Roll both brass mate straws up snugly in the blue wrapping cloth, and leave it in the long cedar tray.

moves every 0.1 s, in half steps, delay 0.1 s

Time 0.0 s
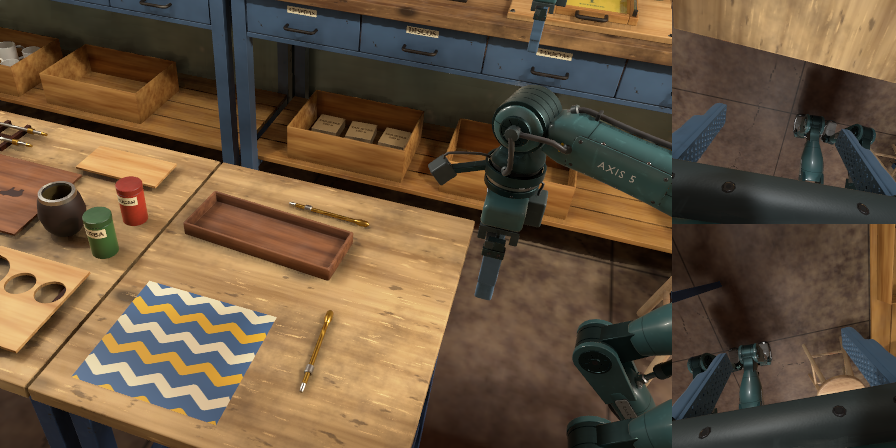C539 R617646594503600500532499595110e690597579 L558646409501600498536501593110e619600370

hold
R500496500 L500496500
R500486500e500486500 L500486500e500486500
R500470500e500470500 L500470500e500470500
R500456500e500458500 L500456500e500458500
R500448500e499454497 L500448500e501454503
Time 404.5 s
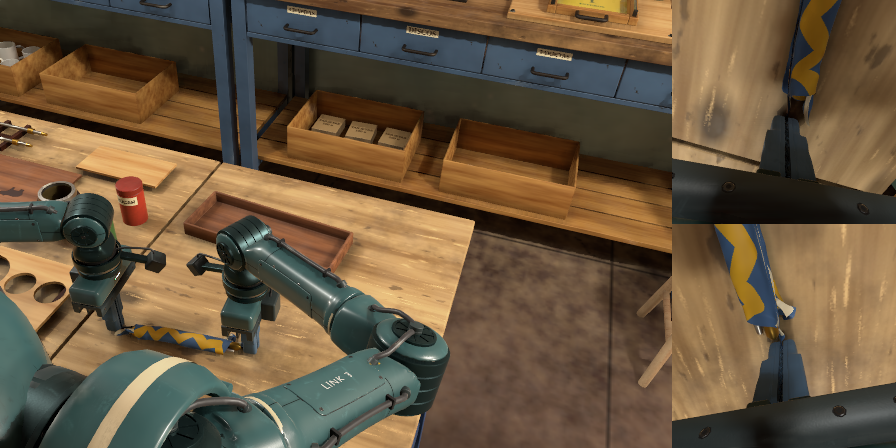C539 R475700417503600501520499598001e523641366 L417704434499600502476502403001e345645421

R500500493 L497500493
R500500493 L497500493
R499500494 L499500494
R500500493 L499500494
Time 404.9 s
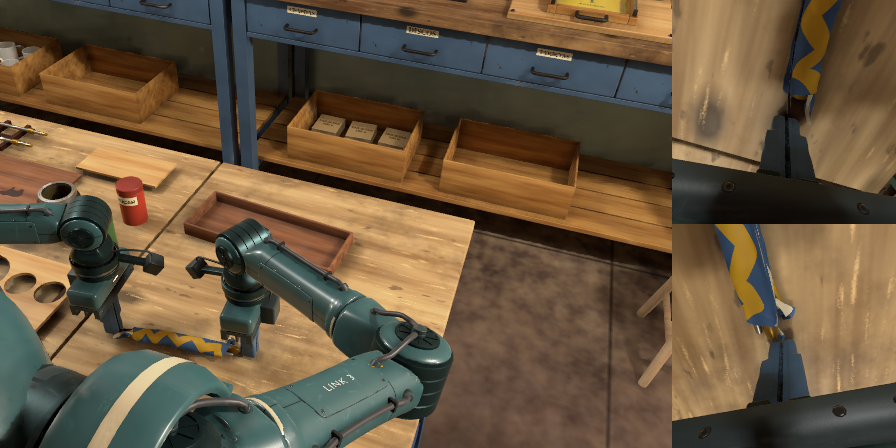C539 R475700415503600501520499598001e524641365 L417704433499600502476502403001e344645421

R500498493 L500500493
R500498493 L499500494
R500500493 L499500494
R500500493 L497500493499500502500
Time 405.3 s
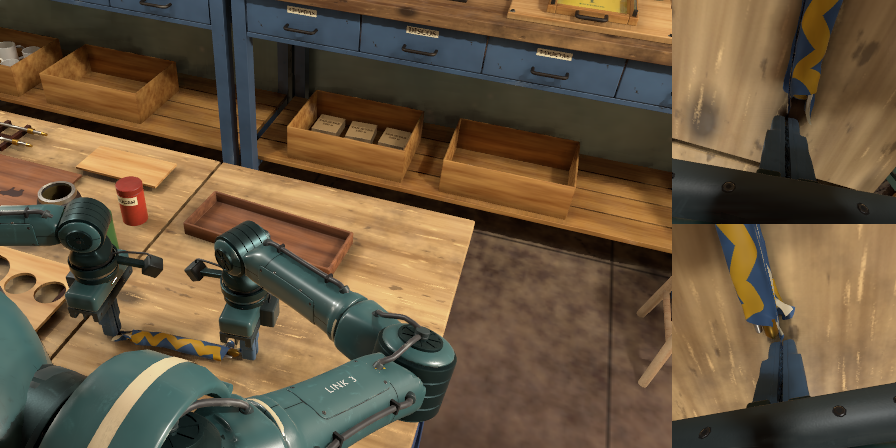C539 R475700414503600501520499598001e525641364 L417704432499600502476502403001e344645421

R499500494 L497500493
R499500497
hold
hold
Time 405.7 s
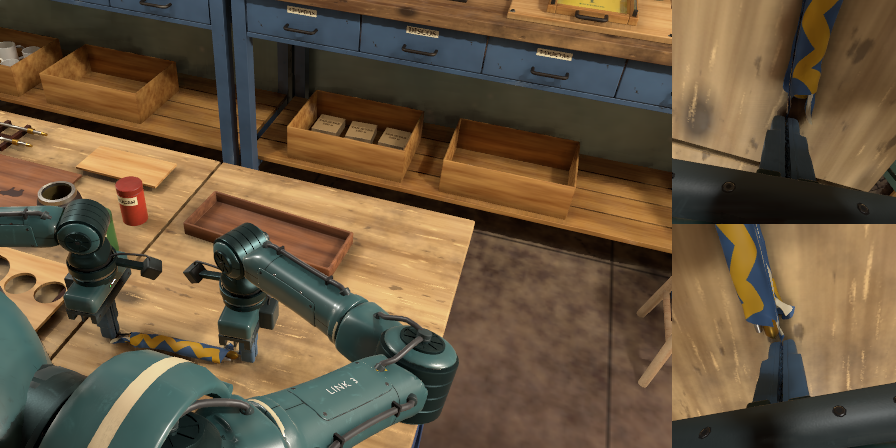C539 R474700413503600501520499598001e525641363 L416704431498600501476501403001e344645421

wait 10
R500500500500502500514 L499500502501500498515
R500500500500502500510 L499500502501500498510
hold
L500498500
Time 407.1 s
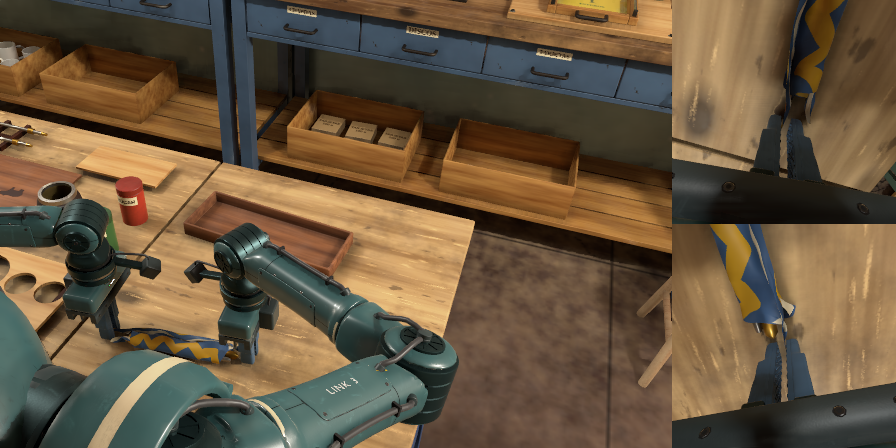C539 R474700413503600501521499598011e525642363 L416704431499600502476501403012e343645421

R501496498 L497494501
R501492498500500500504 L496490500500500500504
R503486499 L496484500
R500480500500500500510 L497480501500500500510
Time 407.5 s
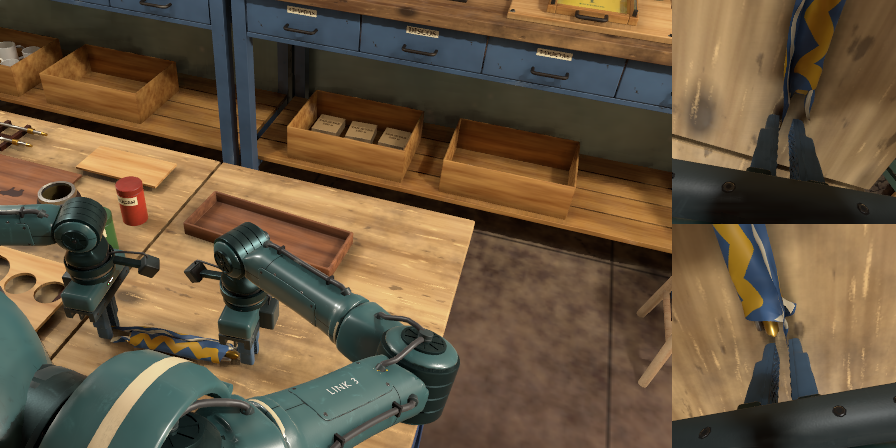C539 R475699413503600501521499598015e526641363 L415703431499600502476502403011e343645421

R497478501 L497478501
R493478500500498500509 L497480498500500500506
R487476501 L496478495
R481472500500500500508 L495472492500500500506
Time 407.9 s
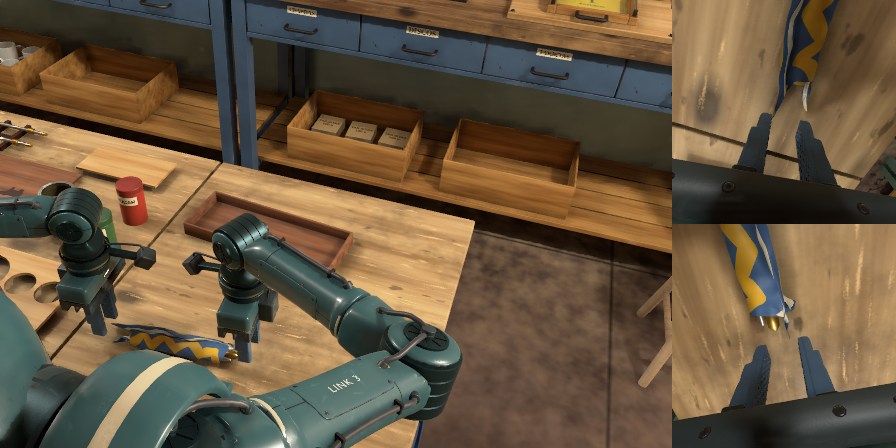C539 R474695412503600501520499598033e526640364 L415699431499600502476502403028e342643421

R476470501 L495470490
R471470501500500500509 L494468487500500500506
R466468502 L495466485e496482507
R466468502e483484523 L496466483
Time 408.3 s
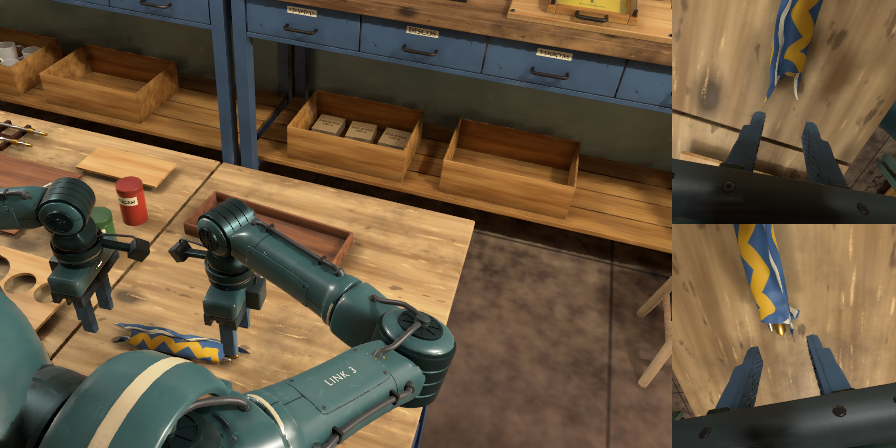C539 R469689413503600501520499598050e524638367 L414693429499600502476502403040e341641422

R476478501 L498478489
hold
hold
hold
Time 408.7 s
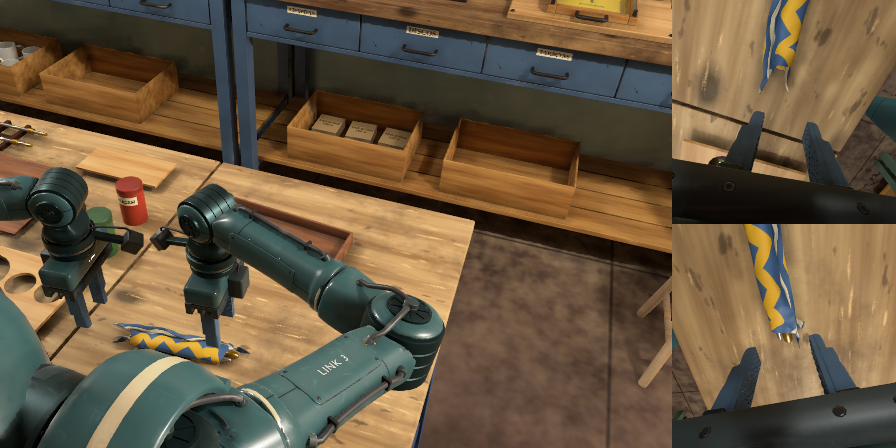C539 R464685413503600501520499598050e522636370 L413688427499600502476502403040e340638423

R508500498 L524502496500500500496
R515502495 L548504495
R520504494 L559506497499500502500
R519506496 L553506498
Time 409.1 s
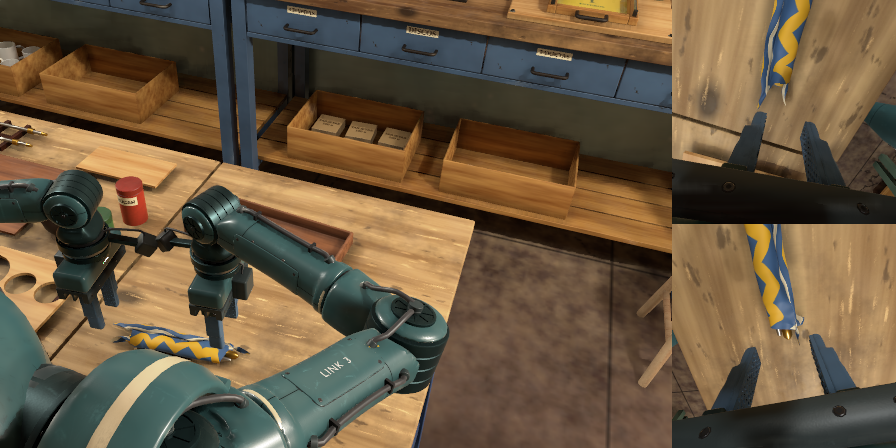C539 R466685412503600501520499598050e523636369 L420689426499600502476501403036e345639424

R515506495 L547508497
R513508494 L543508496
R515510495 L540510497
R515510498 L537510497
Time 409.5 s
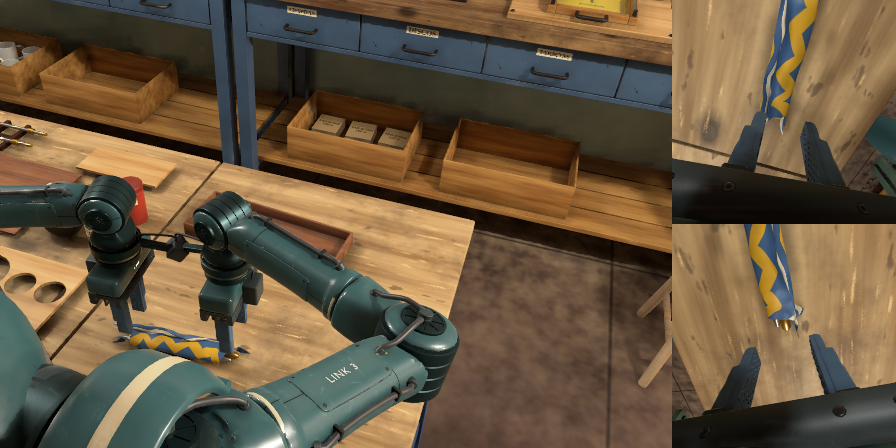C539 R470686411503600501520499598050e525636366 L429690425498600501476501403036e356641425

R513510499 L534510498
R513512499 L531510496
R511514498 L525514497
R511514498 L521518497
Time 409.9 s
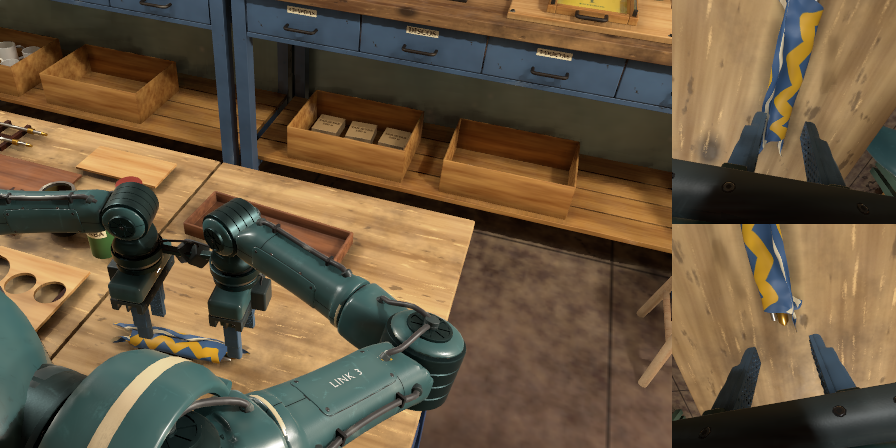C539 R473689411503600501520499598050e526637364 L436693425498600501476501403036e363642425

R508516498 L520522498
R508518498 L517522499
R506514499 L510514499
hold
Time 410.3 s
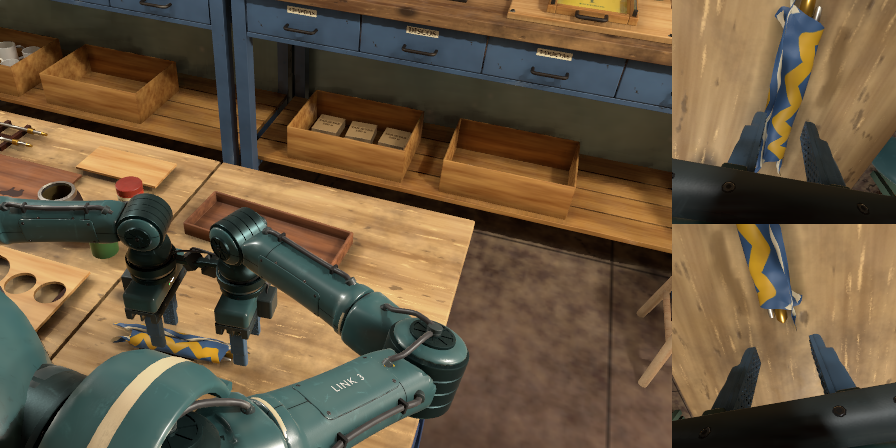C539 R474692410503600501520499598050e527638363 L440697424498600501476501403036e367644424

hold
hold
L499502502
L499508502
L500512500
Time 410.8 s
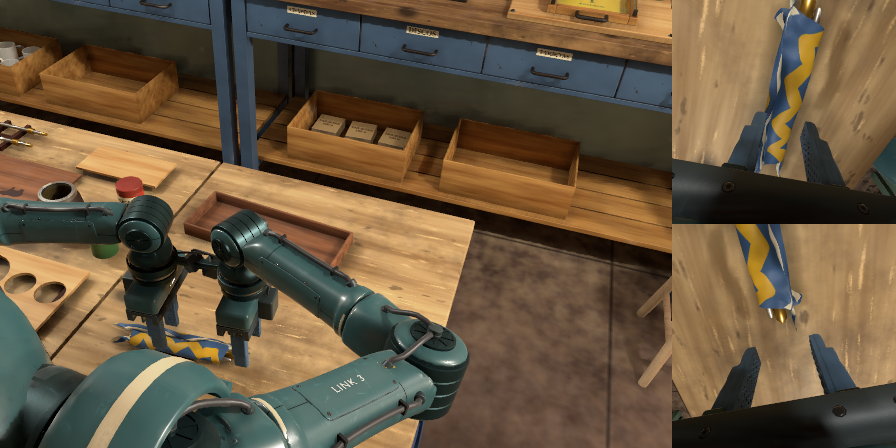C539 R474692410503600501520499598050e527638363 L440697425499600501476501403036e367644424

L502512501
L502510501
L501512498
L499512497
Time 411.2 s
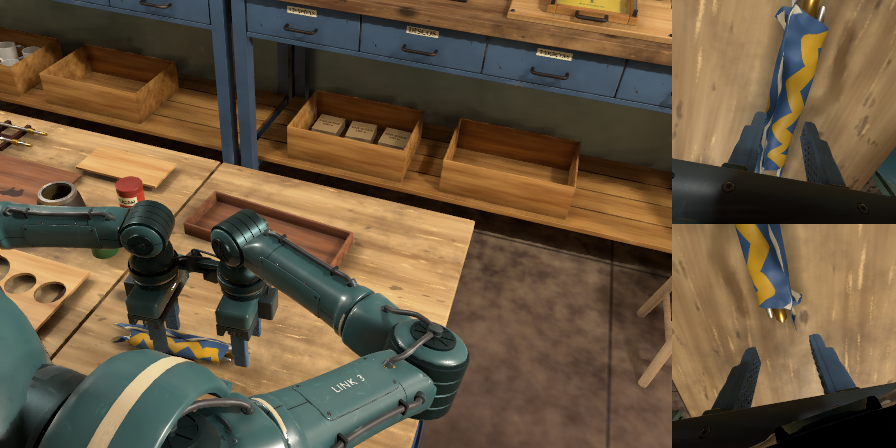C539 R474692410503600501520499598050e527638363 L440700425499600501476501403036e367645424

L498512499
L499512502
L500512500
L500512500
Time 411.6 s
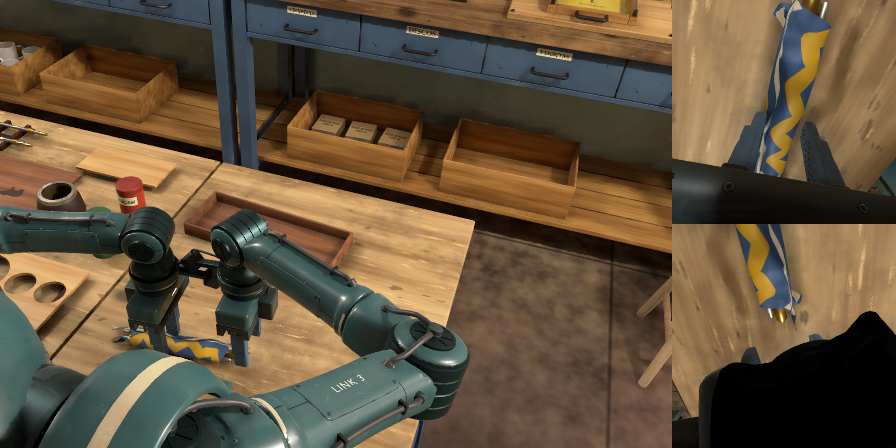C539 R474692410503600501520499598050e527638363 L440702425498600501476501403036e367646423

L500510500
hold
hold
hold
L500498500500500500497
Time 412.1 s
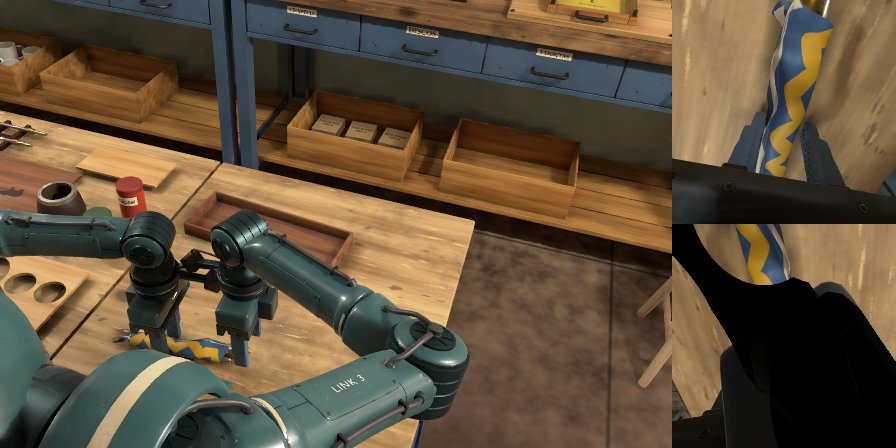C539 R474692410503600501520499598050e527638363 L440704424499600501476501403036e367647423

L500500500500500500508
L500500500501500498497
hold
L498500499500500500500
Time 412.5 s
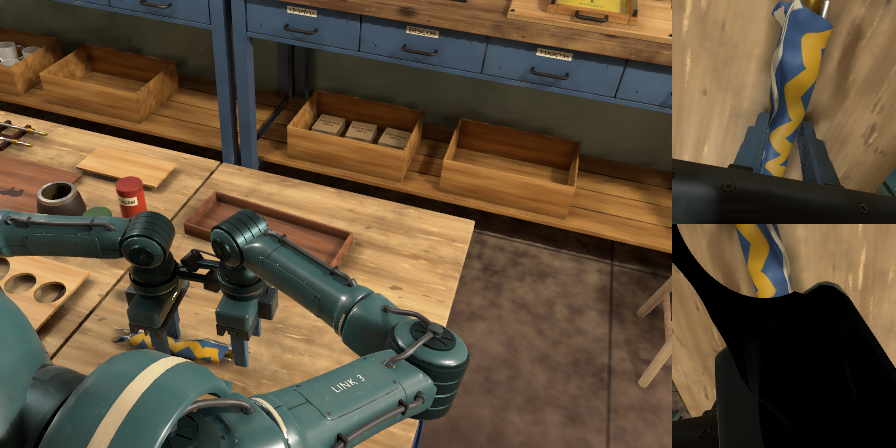C539 R474692410503600501520499598050e527638363 L440704424499600502476502403030e367647423

hold
L500500500500500500497
L500500500500500500508
L500500500500500500497
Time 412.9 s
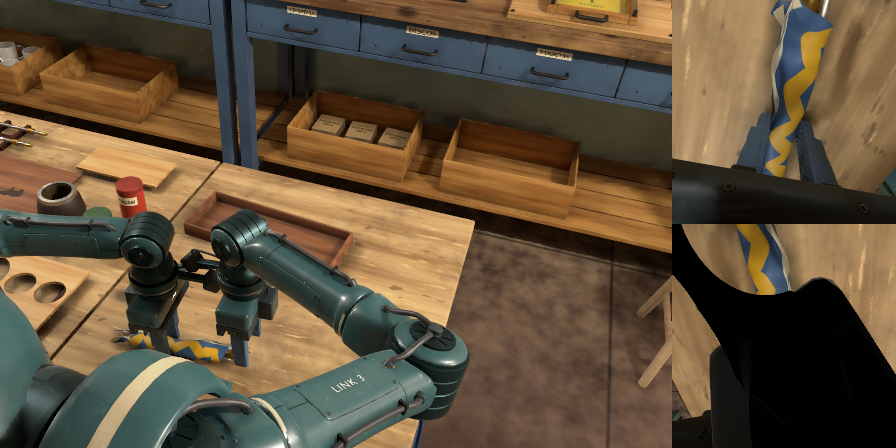C539 R474692410503600501520499598050e527638363 L440704424499600502476502403027e367647423

hold
hold
hold
L500500500500500500497
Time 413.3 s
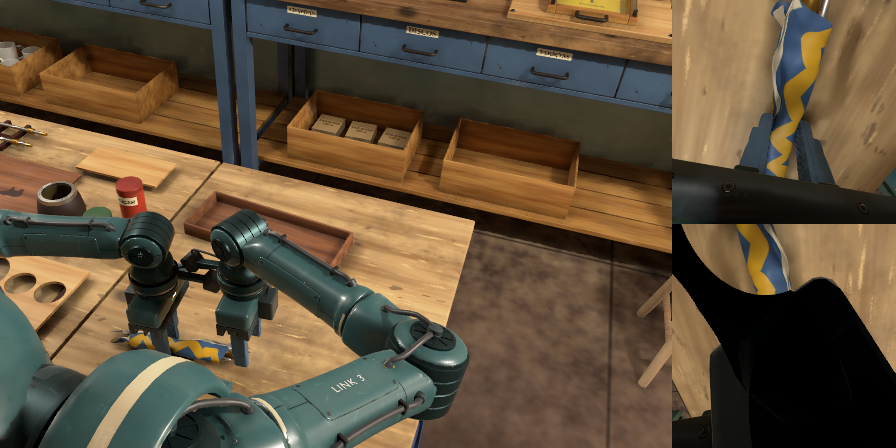C539 R474692410503600501520499598050e527638363 L440704424499600502476501403024e367647423

hold
hold
hold
hold
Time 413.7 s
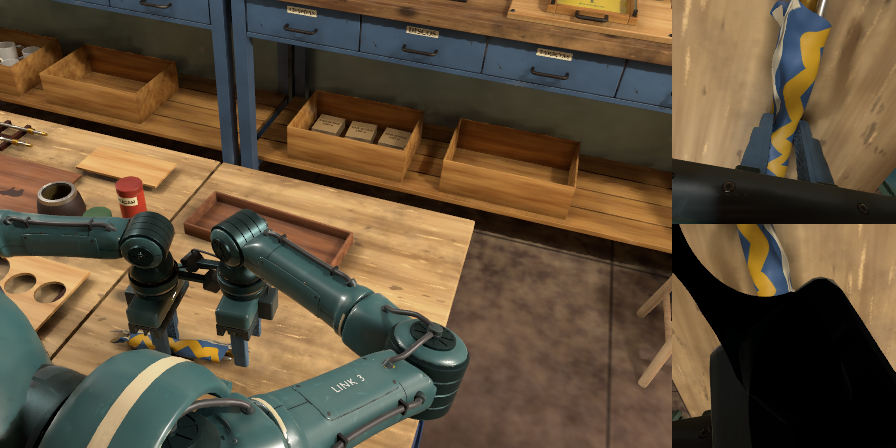C539 R474692410503600501520499598050e527638363 L440704424499600502476501403023e367647423

hold
hold
hold
hold
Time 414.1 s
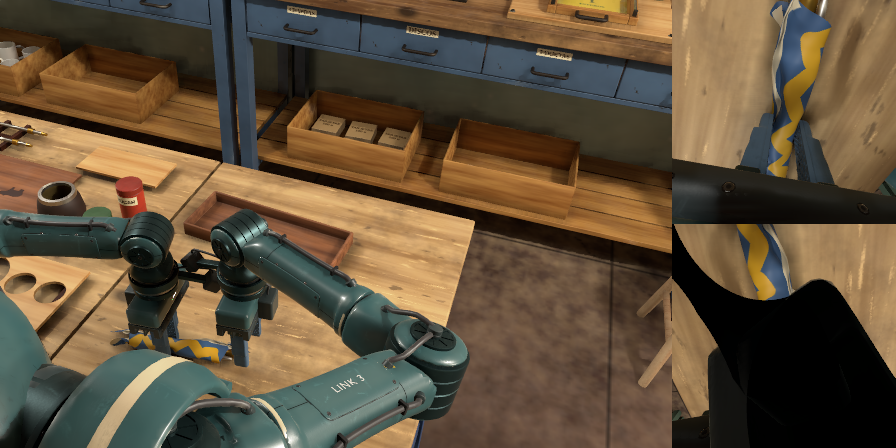C539 R474692410503600501520499598050e527638363 L440704424499600502476502403022e367647423

hold
hold
hold
hold
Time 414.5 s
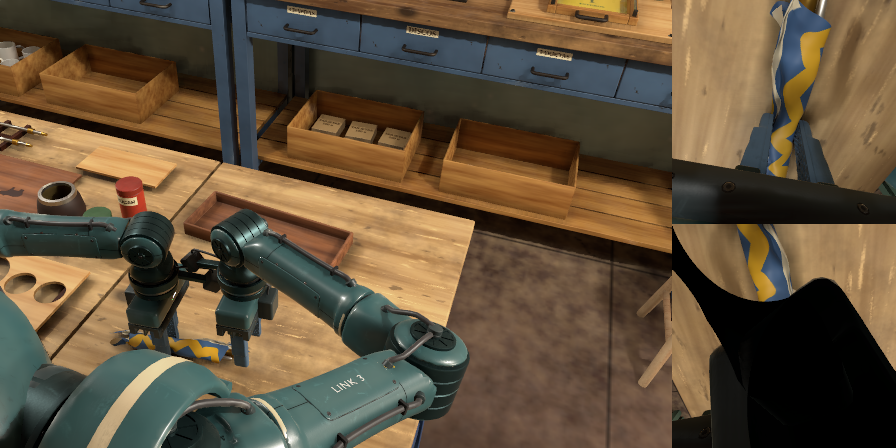C539 R474692410503600501520499598050e527638363 L440704424499600502476501403022e367647423

hold
hold
hold
hold
hold
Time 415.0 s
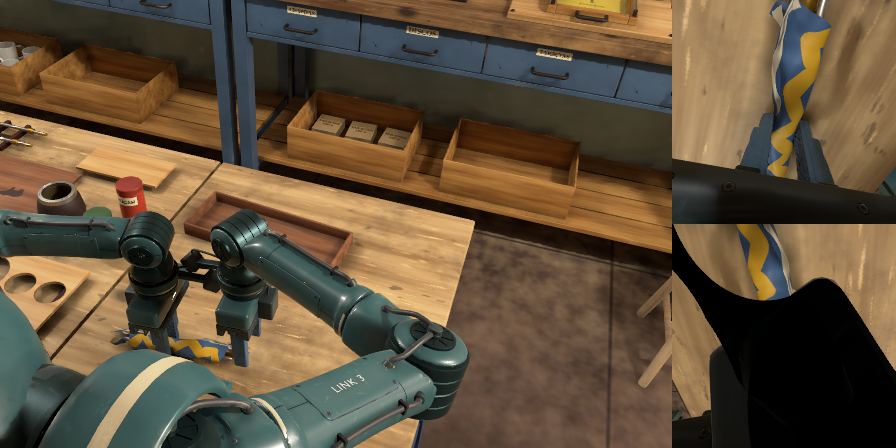C539 R474692410503600501520499598050e527638363 L440704424499600502476501403022e367647423

hold
hold
hold
R500500500499500502492
hold
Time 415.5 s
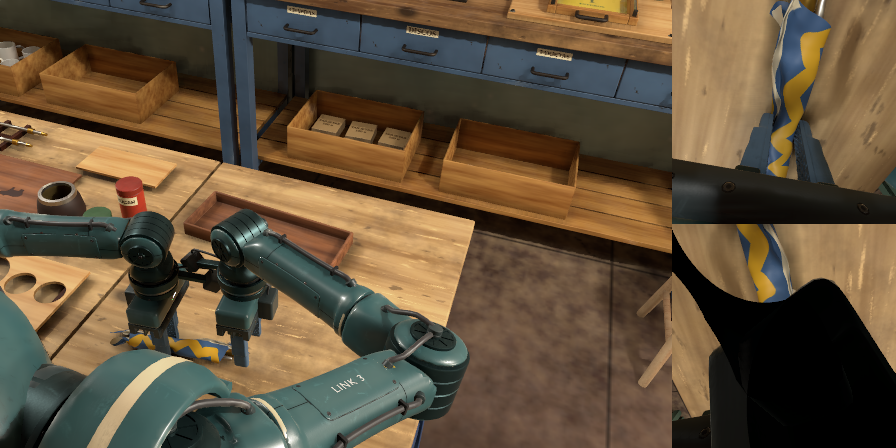C539 R474692410503600501520499598050e527638363 L440704424499600502476501403023e367647423

R502502501500500500492
R502506501500498500492
R502508501500498500492
R502508501500500500492
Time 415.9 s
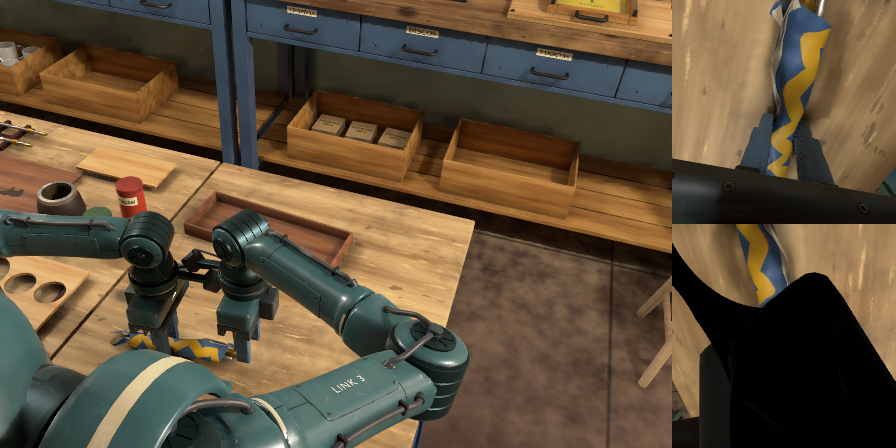C539 R475693411502600501520499598034e527638362 L440704424499600502476502403023e367647423

R502508501500500500492
R502508501500500500492
R500510500500500500492
R500510500500500500492
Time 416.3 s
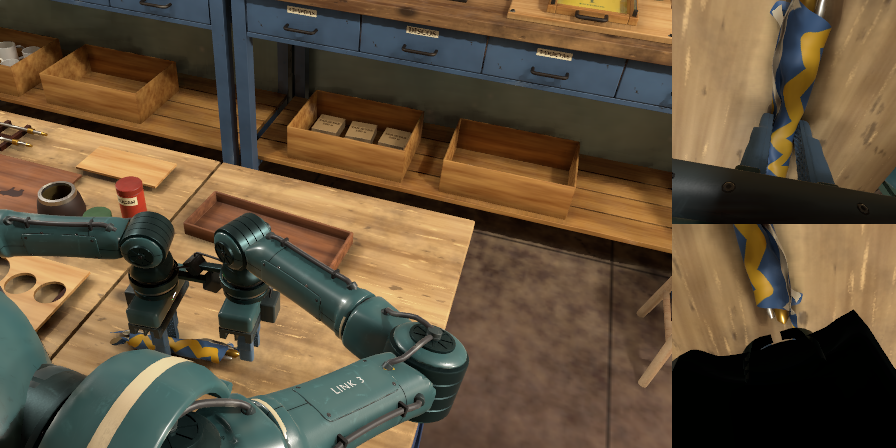C539 R475694411502600500520499598018e527639362 L440704424499600502476501403023e367647423

R498512499500500500494
R500512500500500500496
R499512502500500500497
R499510502
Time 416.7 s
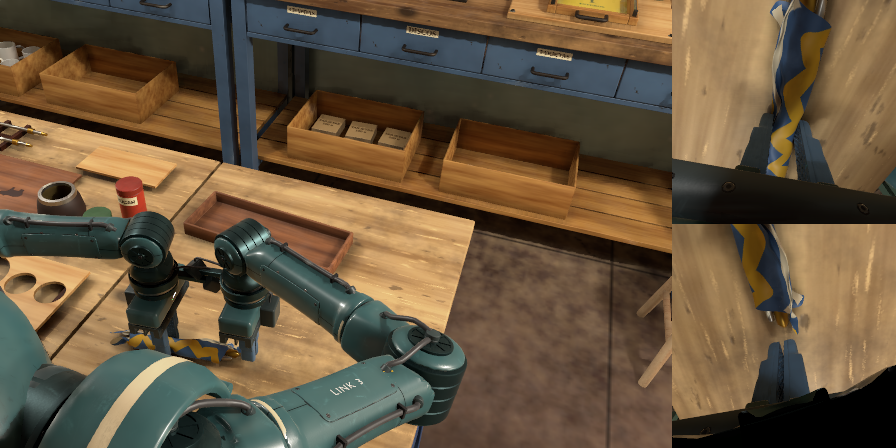C539 R475697411502600500520499598003e527640362 L440704424499600502476501403023e367647423

R500510500
R500512500
R497510501
R496506500
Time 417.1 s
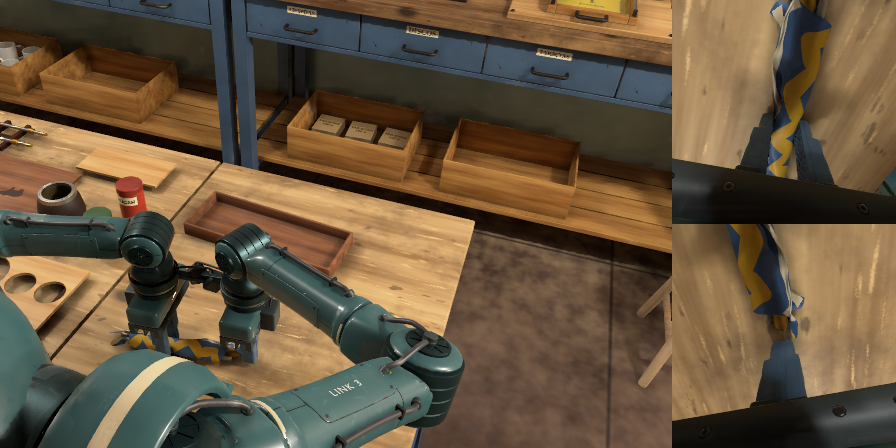C539 R475699411502600500520499598000e526641362 L440704424499600502476502403022e367647423

R494502498
R493502500
R494500501
R494500501
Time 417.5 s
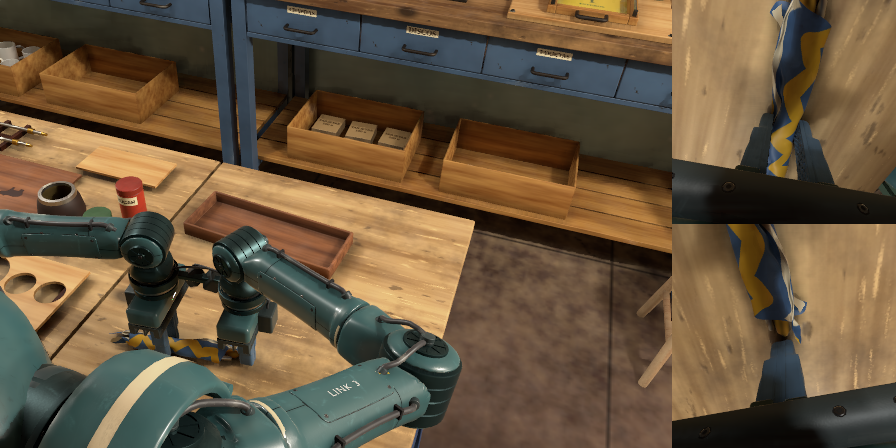C539 R474700411502600500520499598000e526642362 L440704424499600502476502403022e367647423

R494500501
R494500501
R496500502
R494502501
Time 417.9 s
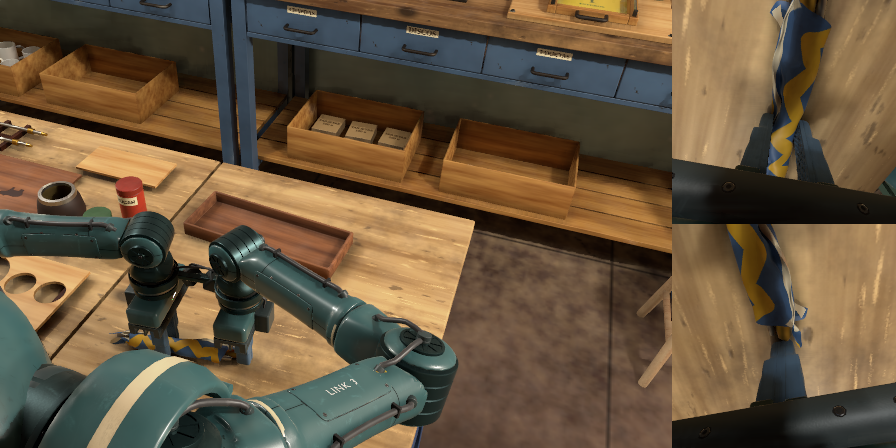C539 R473700411502600500520499598000e525642363 L440704424499600502476501403022e367647423

R494502501
R493500500
hold
hold
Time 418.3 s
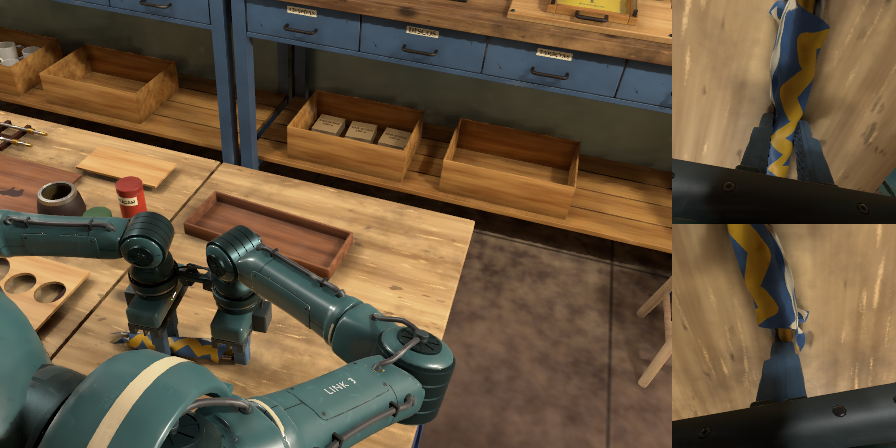C539 R472700411502600500520499598000e524642364 L440704424499600502476501403022e367647423

hold
hold
L500500500500500500497
L500500500500500500508
hold
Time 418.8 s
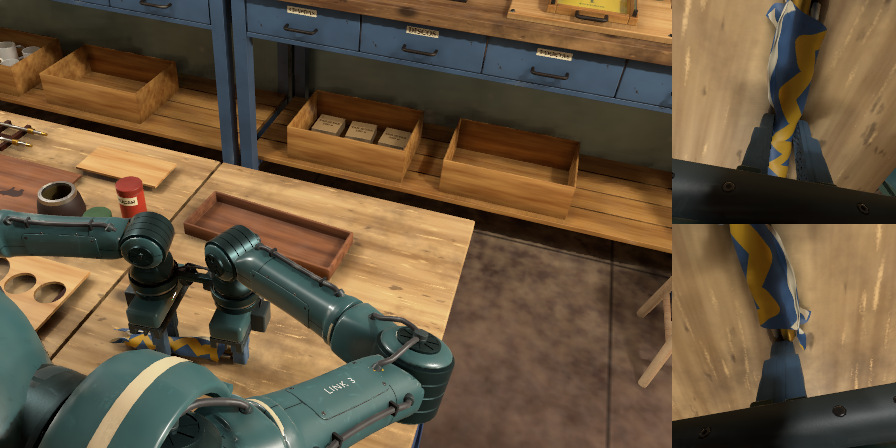C539 R471700411502600500520499598000e524642364 L440704424499600502476501403021e367647423

hold
hold
hold
hold
